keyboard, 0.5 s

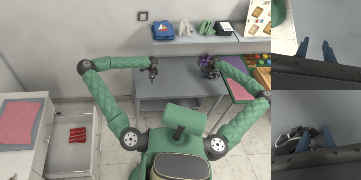R 698 1374 1232, -6 100 3, -100 -6 5, 36. L 179 1268 1086, 9 100 -1, 9 0 100, 37. Base. Camera 2120, 2 79 61, 100 -3 0

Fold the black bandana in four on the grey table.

R> d2 r1 w2 e1 l1
